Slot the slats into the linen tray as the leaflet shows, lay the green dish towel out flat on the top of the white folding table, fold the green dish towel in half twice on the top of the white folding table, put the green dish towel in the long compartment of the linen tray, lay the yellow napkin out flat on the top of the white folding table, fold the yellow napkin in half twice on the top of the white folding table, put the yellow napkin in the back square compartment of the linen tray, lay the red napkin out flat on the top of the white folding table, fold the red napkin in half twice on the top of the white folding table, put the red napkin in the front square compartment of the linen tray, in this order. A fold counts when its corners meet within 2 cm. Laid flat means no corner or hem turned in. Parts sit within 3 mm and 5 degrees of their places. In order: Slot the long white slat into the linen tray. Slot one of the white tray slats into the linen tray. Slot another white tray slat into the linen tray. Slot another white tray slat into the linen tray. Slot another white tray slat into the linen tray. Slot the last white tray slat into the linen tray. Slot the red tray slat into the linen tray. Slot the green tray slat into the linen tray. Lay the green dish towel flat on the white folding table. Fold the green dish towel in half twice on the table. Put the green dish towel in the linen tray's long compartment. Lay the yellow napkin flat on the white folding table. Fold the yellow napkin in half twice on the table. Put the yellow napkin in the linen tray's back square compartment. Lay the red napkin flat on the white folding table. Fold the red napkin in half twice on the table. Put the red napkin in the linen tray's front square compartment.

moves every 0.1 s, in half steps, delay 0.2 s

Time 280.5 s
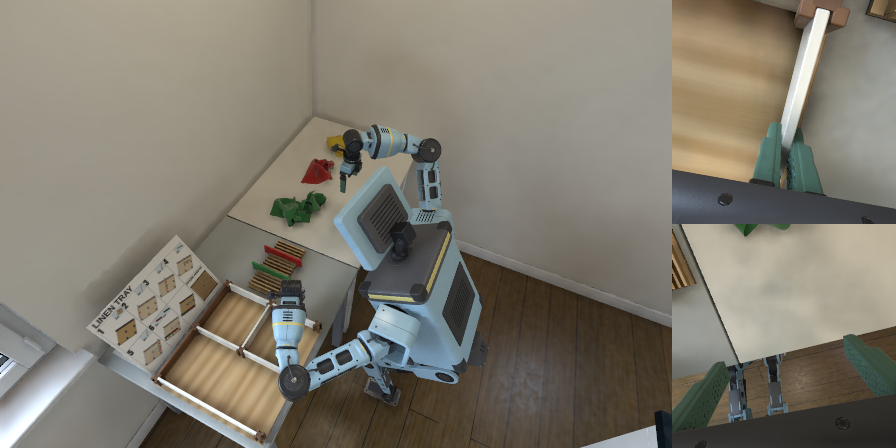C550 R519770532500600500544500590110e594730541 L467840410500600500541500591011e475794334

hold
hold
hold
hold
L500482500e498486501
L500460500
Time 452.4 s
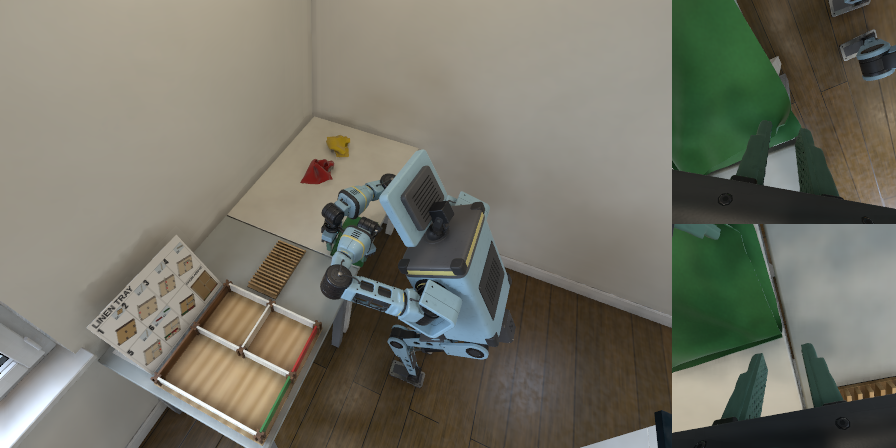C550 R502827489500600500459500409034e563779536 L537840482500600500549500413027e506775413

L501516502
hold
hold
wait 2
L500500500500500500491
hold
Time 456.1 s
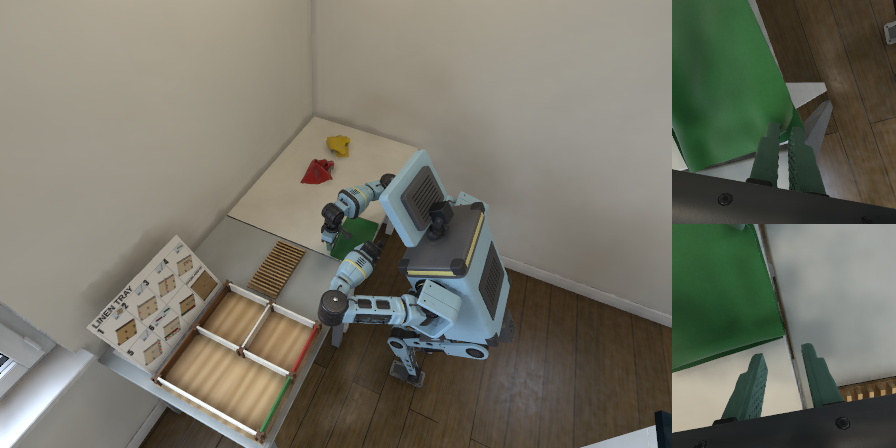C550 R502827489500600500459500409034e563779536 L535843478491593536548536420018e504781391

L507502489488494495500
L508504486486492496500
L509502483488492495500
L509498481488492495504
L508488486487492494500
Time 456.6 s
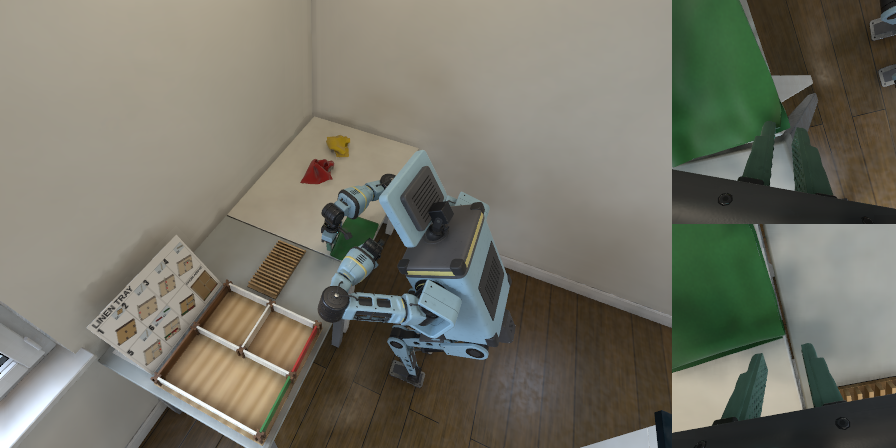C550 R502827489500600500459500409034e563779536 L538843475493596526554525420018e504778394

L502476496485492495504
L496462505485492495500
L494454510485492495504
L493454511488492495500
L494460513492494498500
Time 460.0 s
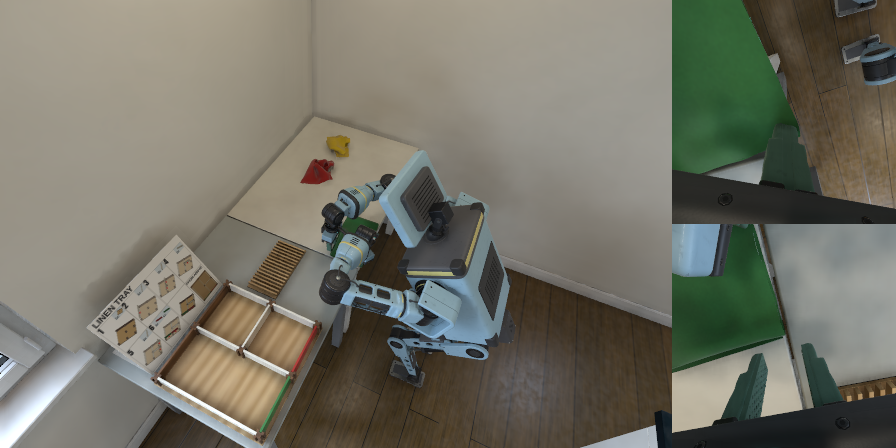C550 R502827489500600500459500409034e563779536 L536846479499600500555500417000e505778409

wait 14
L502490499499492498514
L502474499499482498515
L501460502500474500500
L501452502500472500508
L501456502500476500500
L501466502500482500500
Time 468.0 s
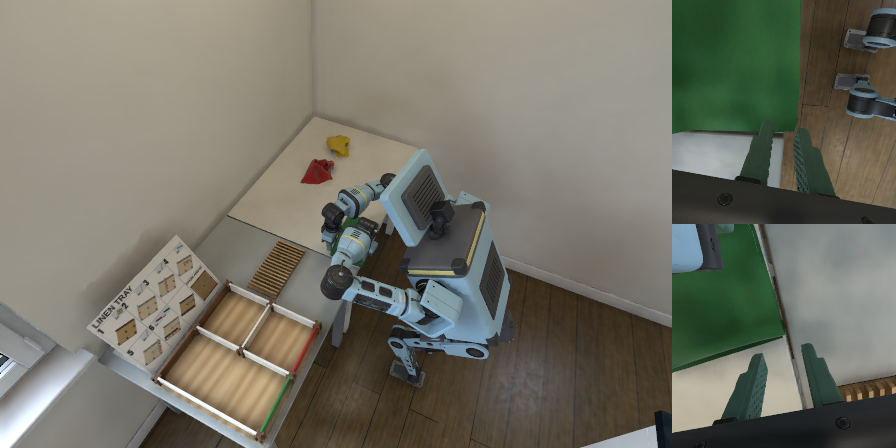C550 R502827489500600500459500409034e563778536 L537834482500600500587500451029e507770411

L503484505
L501494502500496500500
hold
hold
R501502506 L501502506501486502500
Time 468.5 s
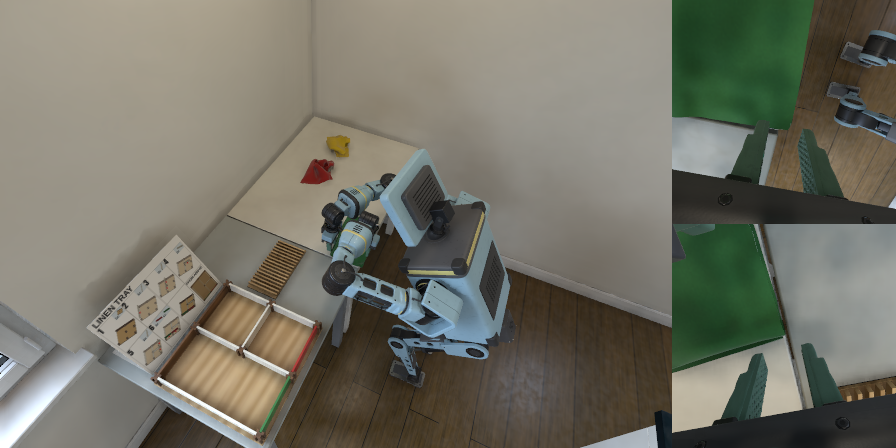C550 R502827489500600500459500409034e563778536 L538830483500600500591500459029e508768412

R502502511 L503500512503472505500
R502502515 L505500516505466504500
R505504516500500500505 L505500516505466504500
R505504516 L505500516505466504500
R504504519500498500500 L505498516505466504500
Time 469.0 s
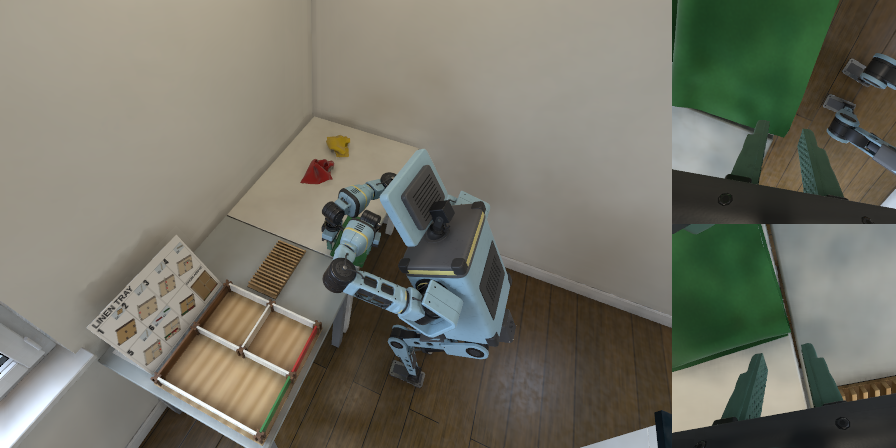C550 R503828492500600500459500409037e564779539 L539830486497600502598504482029e509766415

R506504522 L504500514505466504500
R508504525 L504502514505466504500
R508504525 L504502514505466504500
R506504526 L504500514505466504500
R507506528500498500500 L504500514505466504500
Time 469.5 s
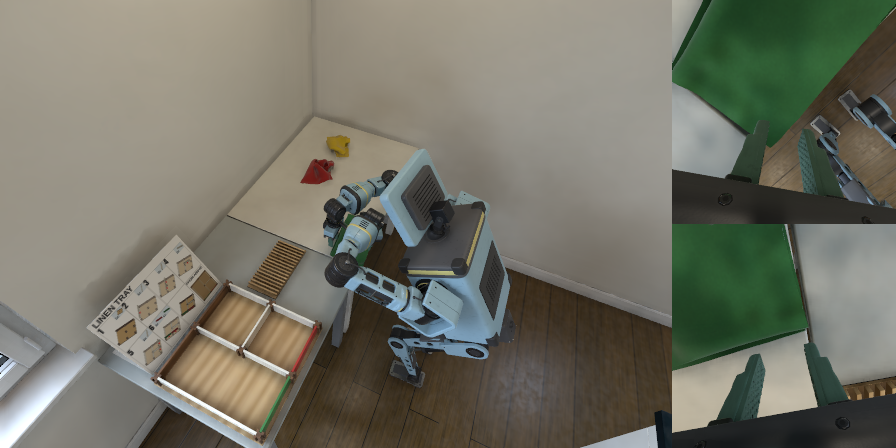C550 R504829498500600500460500408039e566780545 L540830491491600505598508516029e511763419

R506506531500498500504 L505500516505466504503e516484519
R508506533 L505502516505466504500
R509504534e512500525 L505502516505466501500
R506502531500498500500 L503500517507466500500
R508506525 L503502517507466500504
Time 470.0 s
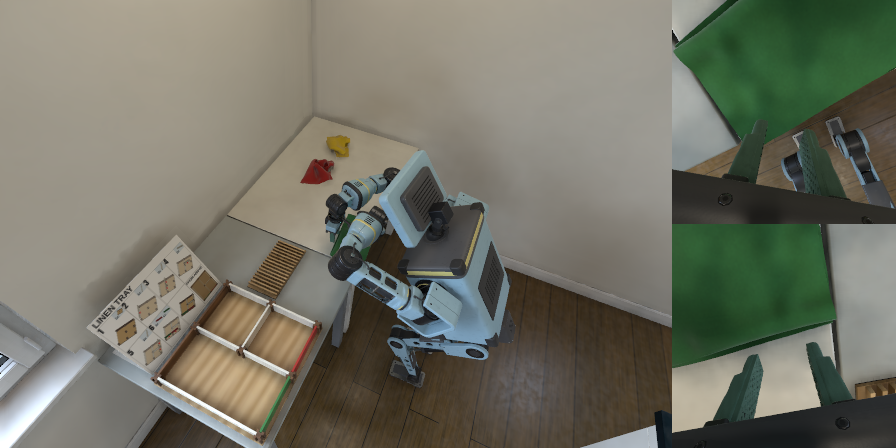C550 R506830507500600500461500408043e569781552 L541830495486599506588509547032e514761424

R507504524 L501504518508466502500
R507504524 L501504518507466500503
R506504522 L501504518507466500500
R506504518 L502504515507466500500e510488517
R504504514 L502504515507468500500
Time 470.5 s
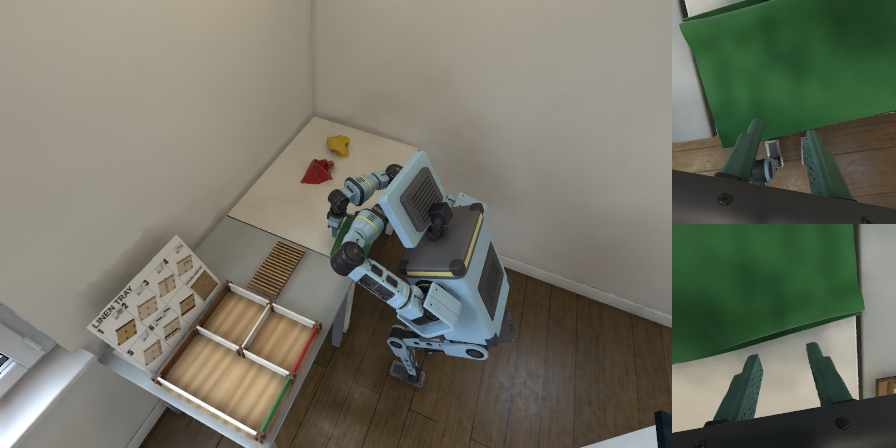C550 R508831514500600500462500408043e572782557 L541831500483598508567506574039e516760428

R503504512500498500500 L503506517507468500504
R505506513 L502508515505466501500
R503500512 L502502515506468503500
L502500511505480501500
R501500502
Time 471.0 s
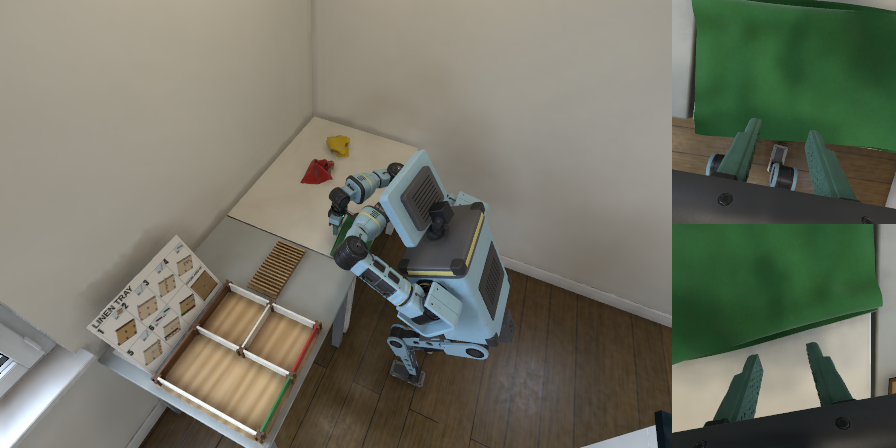C550 R509832517500600500463500407043e574782560 L541832504479598508540501592043e519758433

hold
R500500500
hold
B500496500
B500490500
B500483500
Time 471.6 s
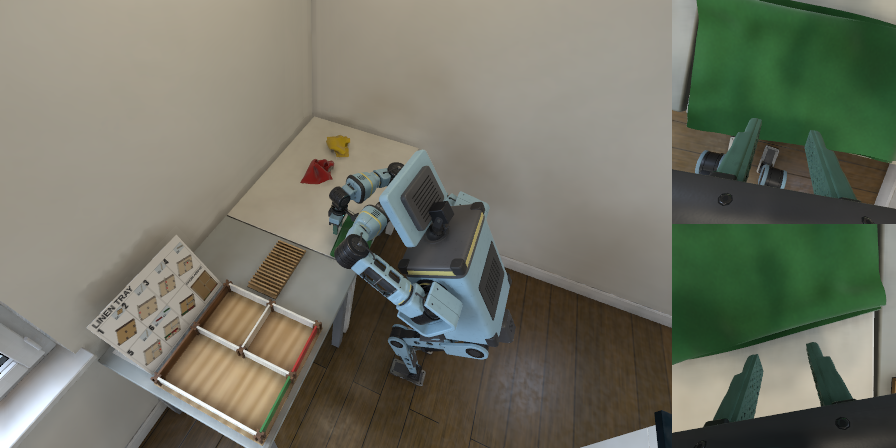C550 R509832518500600500462500407043e574782560 L542832505479597509538500593043e519758434

R502500503500500500500 B500477500
B500473500
B500469500
B500467500
B500467500
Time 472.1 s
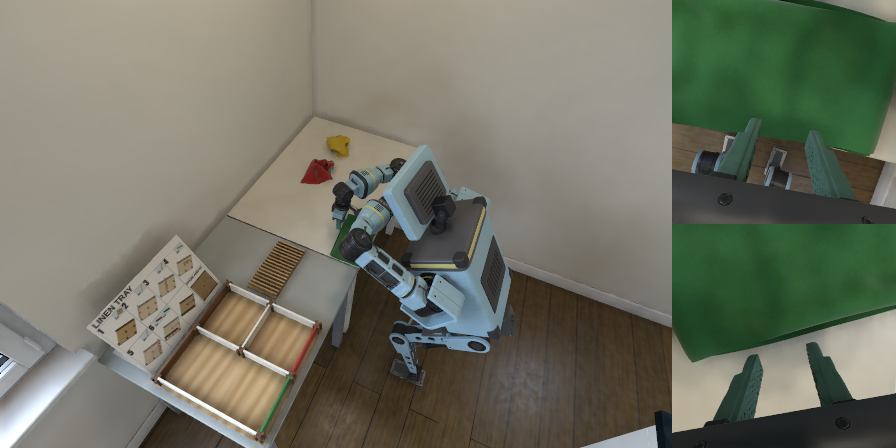C550 R514832528500600500462500407043e580782572 L547832515479597509538500593043e525758446

B500468500
B500471500
B500475500
B500480500
B500486500
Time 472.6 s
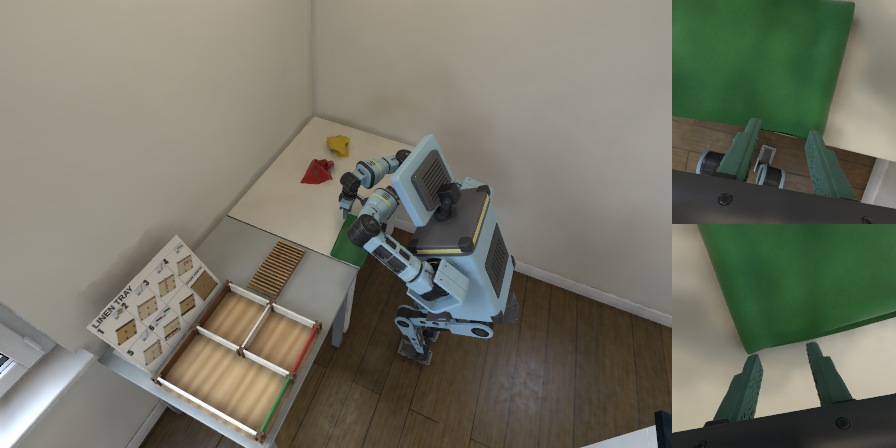C550 R522832544500600500463500407043e587782587 L554832531479597508538500593043e532758461

B500493500
hold
hold
hold
hold
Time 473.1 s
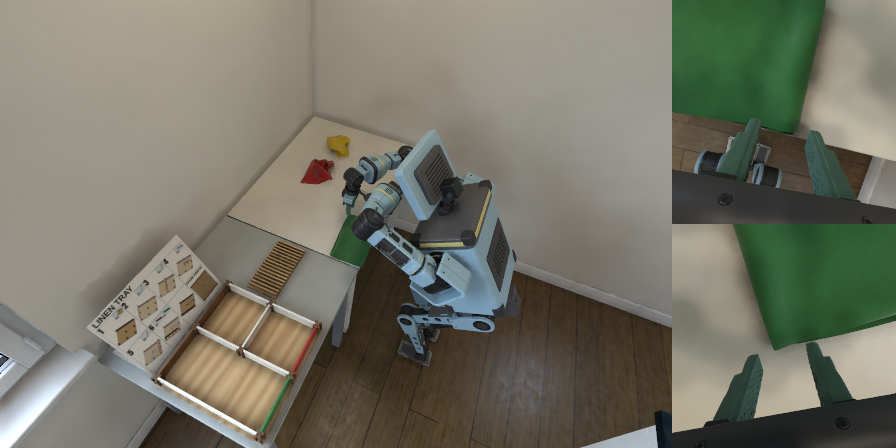C550 R524832548500600500462500407043e589782591 L557832535479597508538500593043e534758464

hold
R502518499500496500500 L496516505500498500500
R505536497500494500503 L493532511499494498503
R506544499500494500500 L494540513499494498500
R504538500500494500496 L494538510499494498497
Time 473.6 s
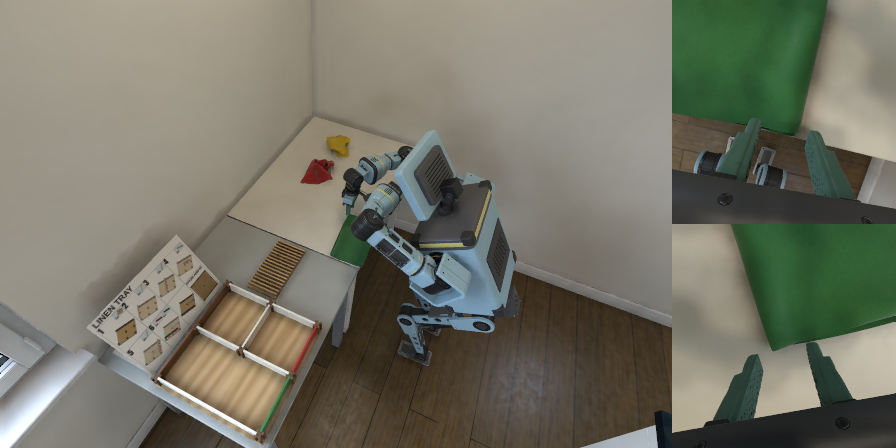C550 R525835548500600500464500407043e589784591 L556834536479597508537500593043e534760466

R502532499500496500500 L498532504
R502526499 L498528501
R500524500 L498524501
R500522500 L500522500
R500512500
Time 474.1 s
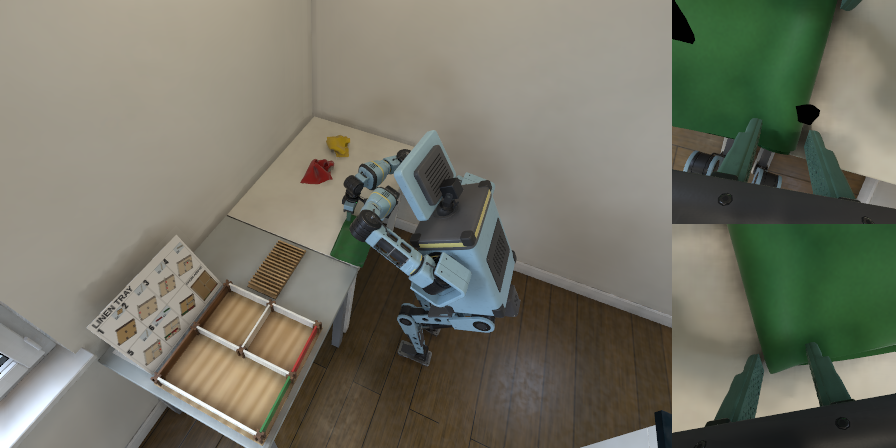C550 R525844548500600500467500405042e589789592 L555844538480598507533500594042e533765469

R497502499500500500494 L498502501500500500494
R498500497 L496502498
R500502496500500500490 L497502495500500500493
R500502496500500500490 L496502493
R497502495500500500497 L496502493500500500490
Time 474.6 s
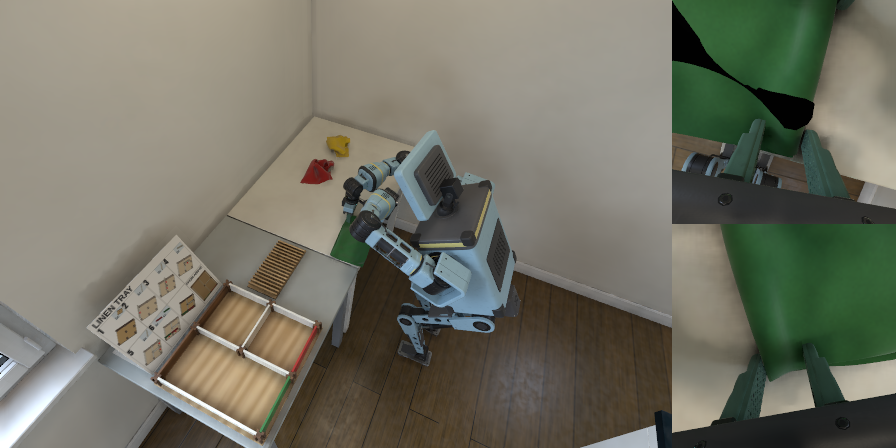C550 R525846547500600500467500405029e589790591 L555845538480598507533500594031e533766469

R496500493 L496502493500500500490
R498500492500500500492 L498502492500500500496
R498500492 L498502492
R497500495500500500494 L498500492500500500492
R497498495 L497498490
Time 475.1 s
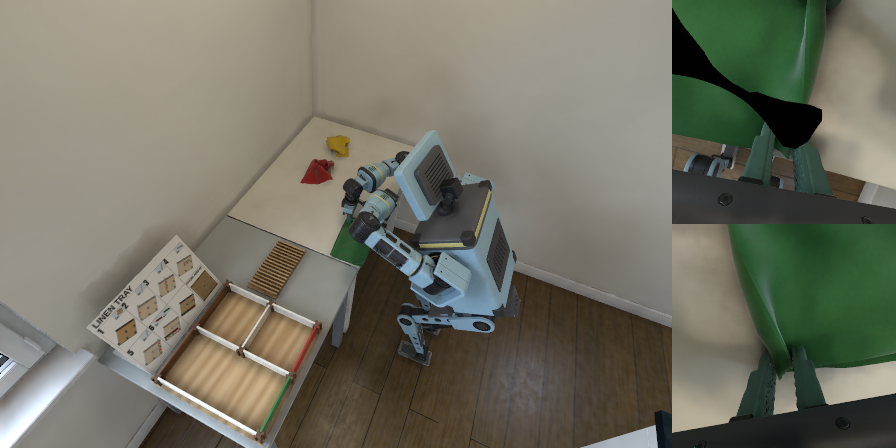C550 R525846546500600500467500405016e588790590 L554845536480598507533500594017e532766467

R496498493500500500493e497490495 L496498493500500500497
R496498493 L498498492
R497498495500500500494 L498500492
R497498495500500500494 L498498497
R498496497500500500494 L499498498
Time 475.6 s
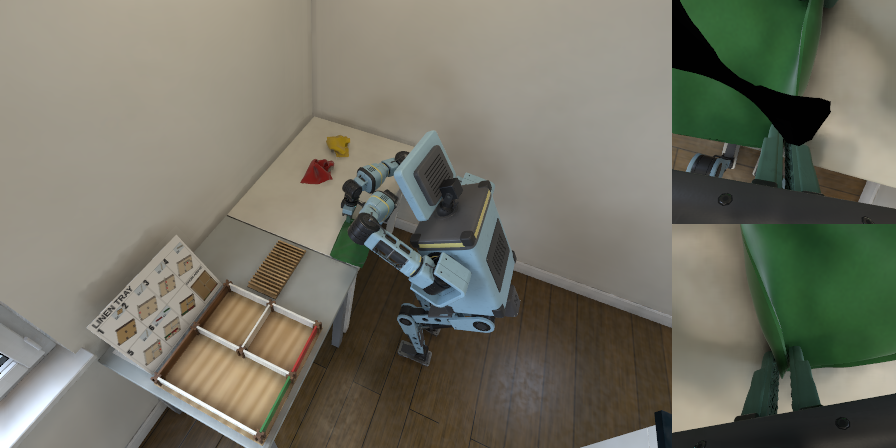C550 R524846544500600500467500405011e587789589 L553845534480598507533500594004e531765465

hold
hold
hold
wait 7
R499500498
hold
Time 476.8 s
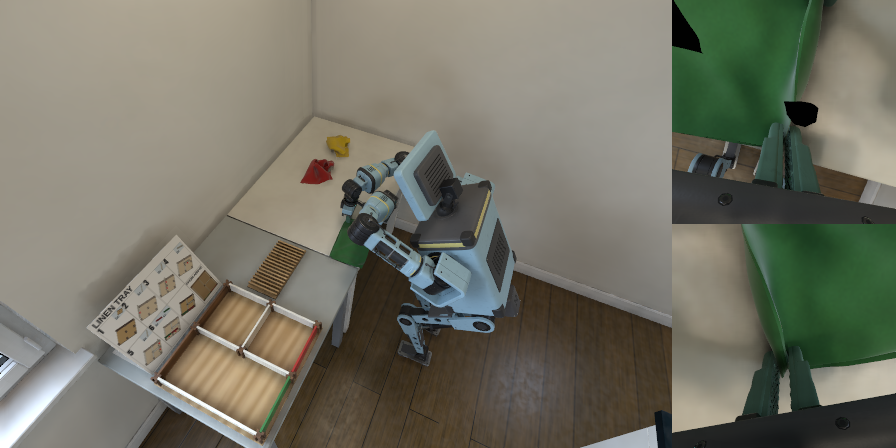C550 R524845544500600500467500405011e587789588 L553845534480598507533500594004e531765465

hold
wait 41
R498490497 L499490494
R495476491 L497480488e501480486
R493464483 L494468482
R491456480501500502500 L491458480501500502500
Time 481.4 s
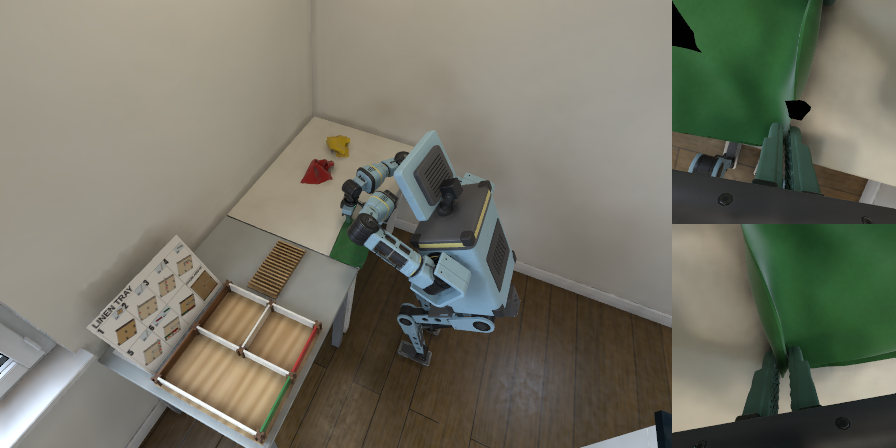C550 R523844543500600500467500405011e586787587 L553843533480598507533500594004e531763463

R489448477502500503500 L487448478
R490442476503500505500 L486442476502500503500
R490438476503500505500 L489440477501500506500
R491438480502500503500 L492436482501500506500e494488469
R492438486503500505500 L492436486503500505500
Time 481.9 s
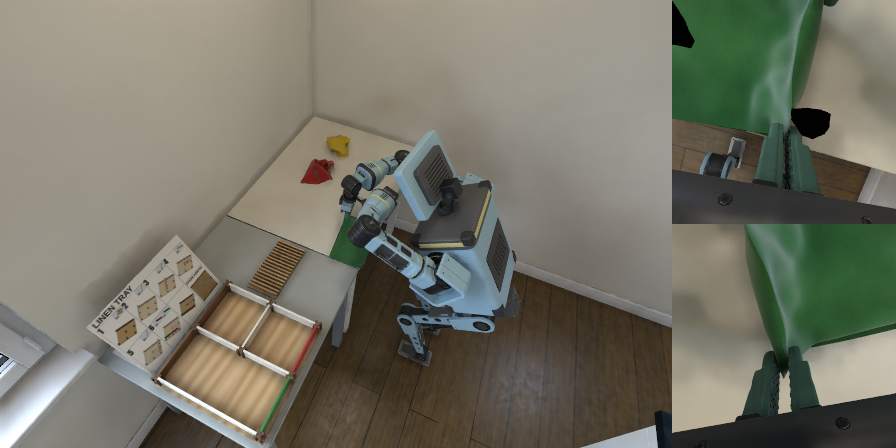C550 R521830537497600502467501405011e584780582 L550830527478597508533499594004e531755454

R493440492503502505500 L492440491503500505500e497494479
R495438496501502506500 L497436495501502506500e498500485
R496432498501504506500e506458487 L498436497501504506500e496504489
R496430498504506507500 L494434494502506508500e496500489
R497432499504508507500 L492434493502508508500
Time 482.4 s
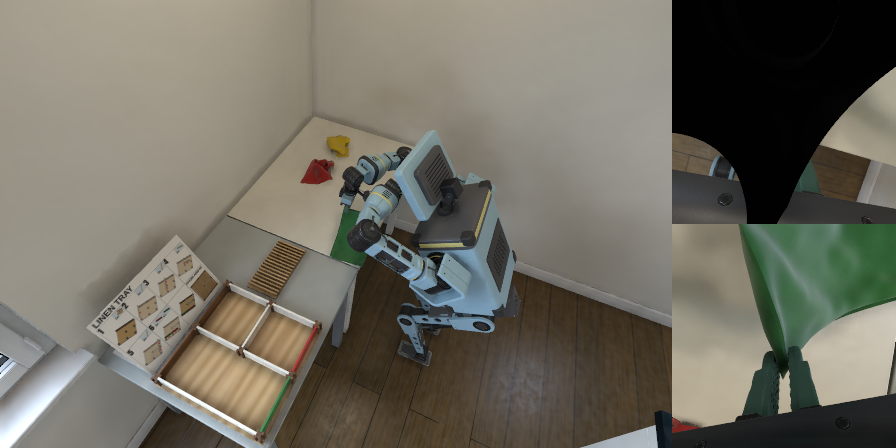C550 R519812534492600503466501406011e584770577 L549812524473596511535499594004e530755448

R498440501502508508500 L492440493502508508500
R498444504502510508500 L494444494502508508500
R497448506502510508500 L494448494502510508500
R497452506503512510500 L493452492502512508500
R496458514502516511500 L490454494502516511500
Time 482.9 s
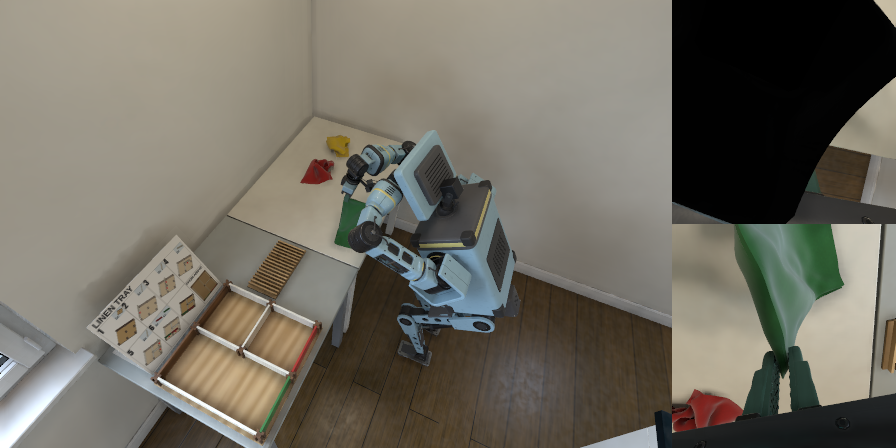C550 R518795534486599507458501409011e586761574 L547795522467593515542500591004e531750444

R493460520500520512500 L486458496500522512500
R495460526500526512500 L481462499498526513500e495502484
R495460526498528513500 L474462499498528513500e488518491
R493464527497530515500 L472464500498530513500e481530495
R492464530497534515500 L470466501497532515500e484526493
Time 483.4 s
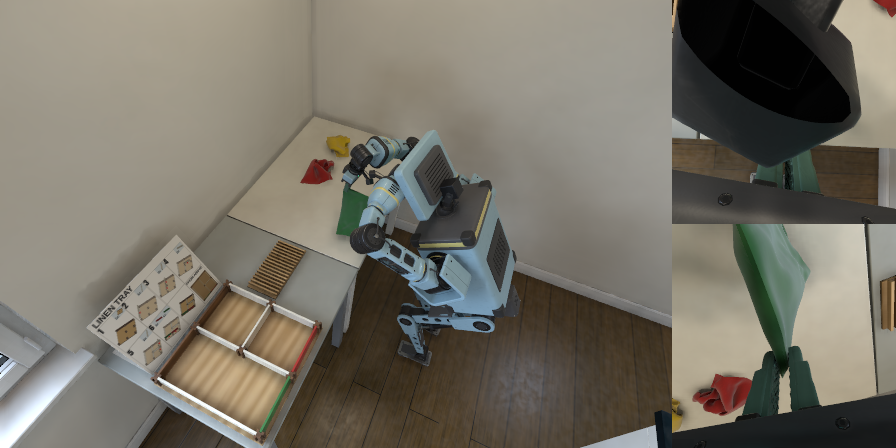C550 R517783539477597511442496419011e589755575 L543783521461589523559505581004e531749440

R495466531495534515500e518478508 L466466501496534516500
R497470530495534515500 L464468502494534517500
R497472527493534516500 L464470505493534516500
R496476525493532516500 L464474505493532516500
R497478523493530516500 L464478505493530516500
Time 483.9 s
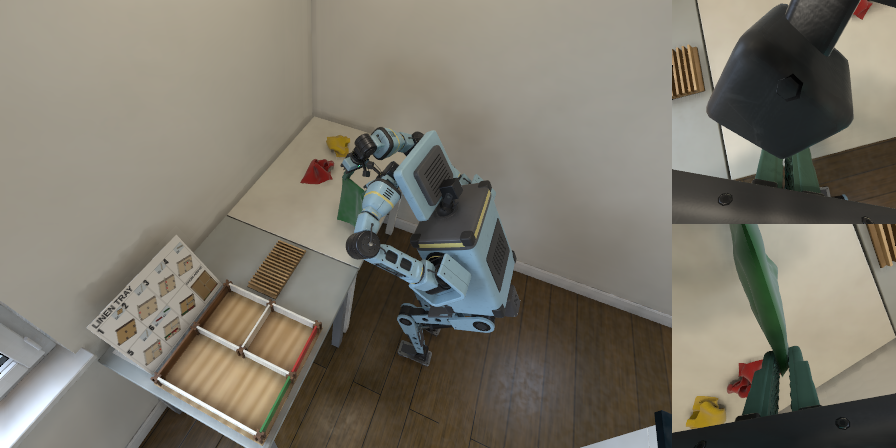C550 R515774547468593516421482442011e594751578 L534774521457584532579518558004e528753436

R499480519493530516500 L464480505493530516500
R499484519493528516500 L465482507493528516500
R498486520493528516500 L465484507493528516500
R498486517492528514500 L465486511493528516500
R498484517492528514500 L464486514493528516500
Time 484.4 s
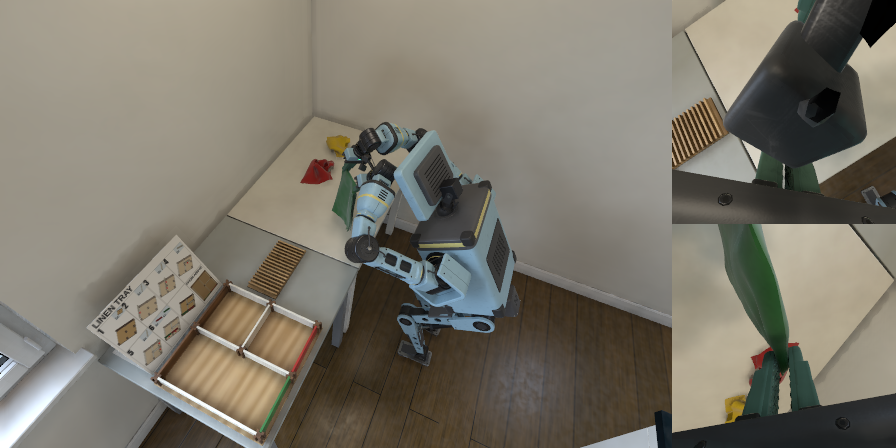C550 R515768553459589520411466468011e597749582 L524768522455581538589534532004e527755434

R497484518490528515500e513490511 L462486515490528515500
R497486518488526516500 L462486515488528516500
R497490515488526516500 L464488514488526516500
R498492513490526515500 L463490512490526515500
R499492510490524515500 L466490513491524517500
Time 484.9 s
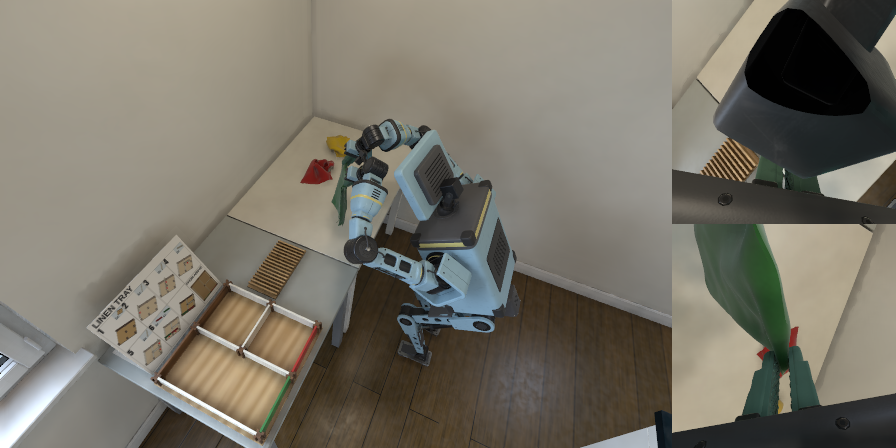C550 R514764558452585523413451496011e600748585 L513764526455578543587549503004e527756434

R500492507490524515500 L468490512491522517500
R503492505490522515500 L473492513488522516500
R502492503490520515500 L477494511490522515500
R503494501490518515500 L481494511492520514500
R503496498492516514500e499512510 L483494507492516514500
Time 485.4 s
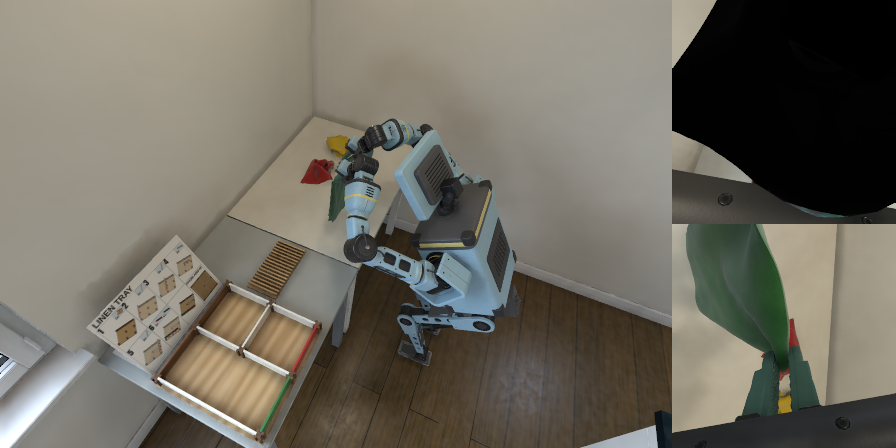C550 R514762560446580527423440520011e602748587 L505762530454576545577560479004e526756436

R503496498 L491496505
L497498502499502503500
R500498500500500500500 L500498500
hold
hold
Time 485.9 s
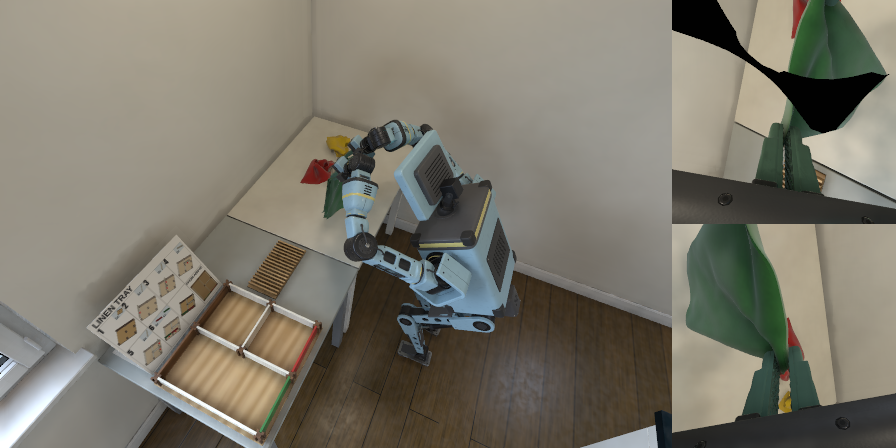C550 R515761560442577528430436530011e602749589 L502761531452574547570564469004e527756437

hold
hold
hold
hold
hold
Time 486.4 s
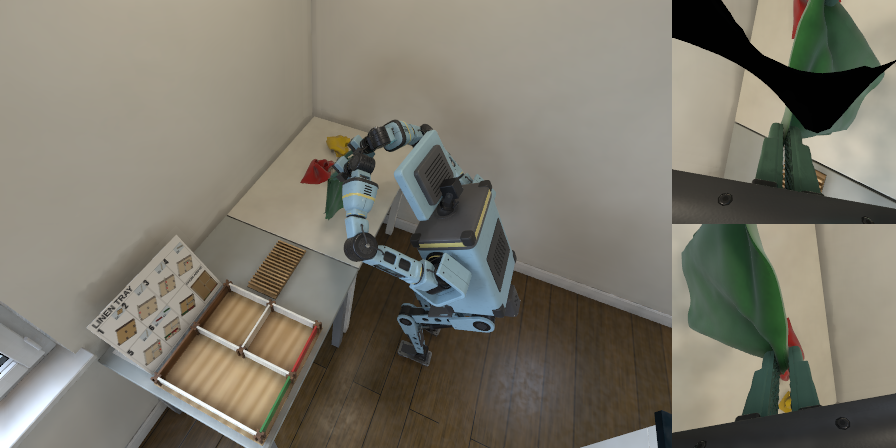C550 R514761560442577528430436530011e602749589 L502761531452574547570564469004e527756437

hold
hold
hold
hold
hold
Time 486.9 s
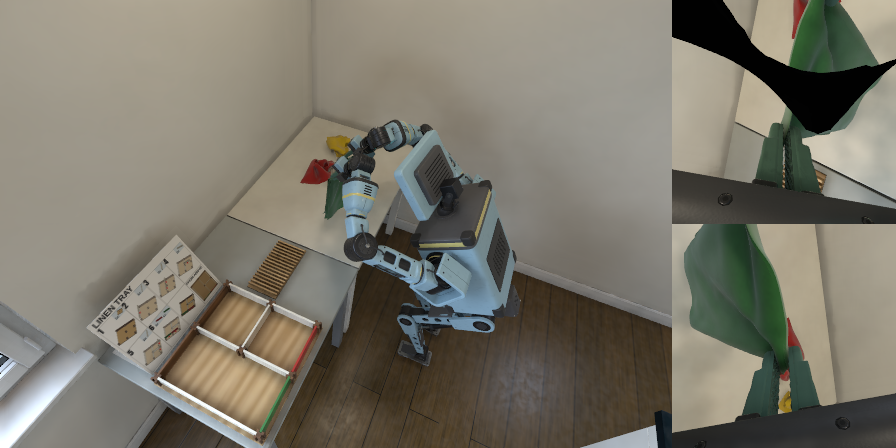C550 R514761560442577528429436530011e602749589 L502761531452574547570564469004e527756437

hold
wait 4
B500501500
B500503500
B500504500
B501506500
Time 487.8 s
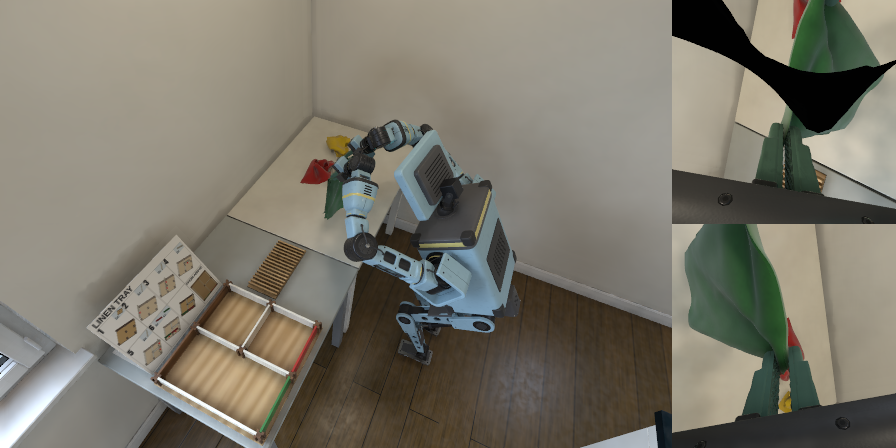C550 R514761560442577528430436530011e602749588 L502761531452574547570564469004e526756437

B501508500
B501509500
B501510500
B501512500
B501514500
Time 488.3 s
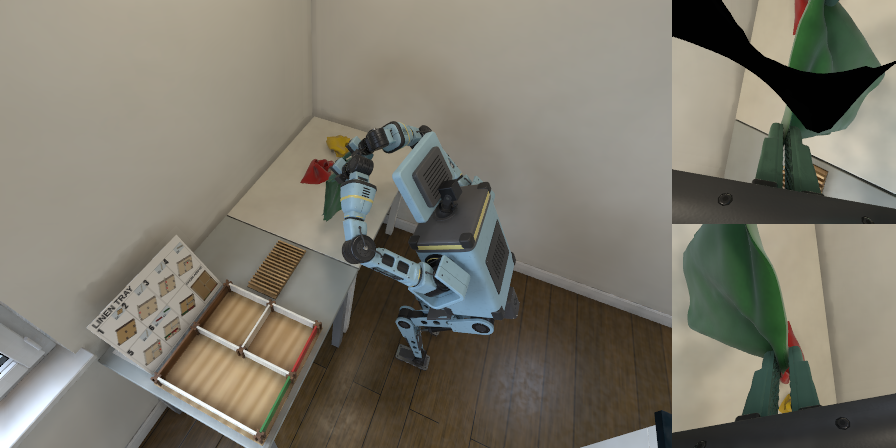C550 R512761556442577528429436530011e599749585 L499761527452574547570564469004e524756433

B501516500
B501517500
B501518500
B502520500
B502521500
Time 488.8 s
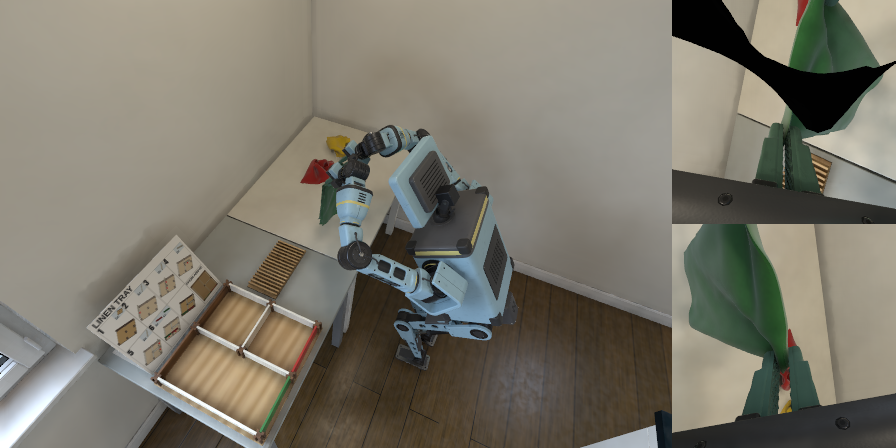C550 R508761549442577528429436530011e595749577 L495761520452574547570564469004e520756425

B502522500
B502524501
B502526501
B502527500
B502528500
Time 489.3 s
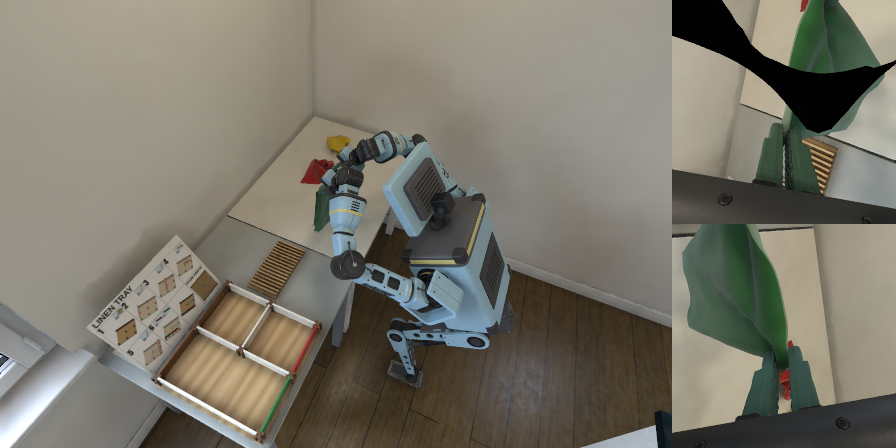C550 R502761538442577528429436530011e588749566 L489761509452574547570564469004e513756414

B502529500
B503530500
B503531500
B503532500
B503533500
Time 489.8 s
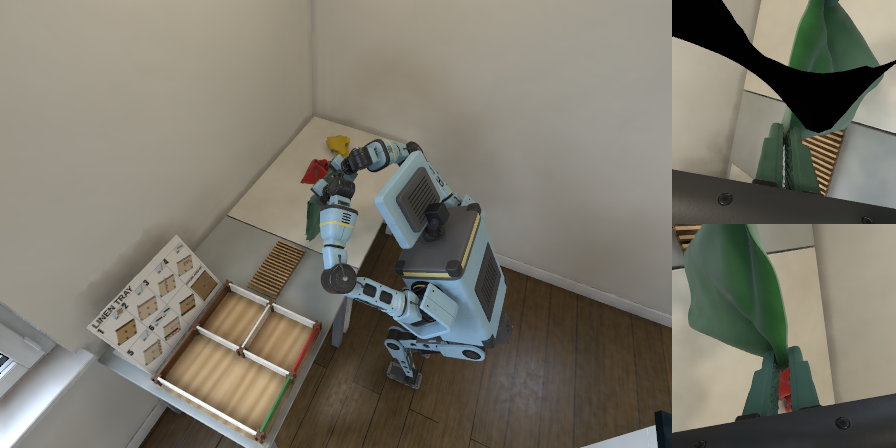C550 R493761524442577528429436530011e580749551 L481761495452574547570564469004e505756400

B503534500
B502535500
B502536500
B503537500
B503537500
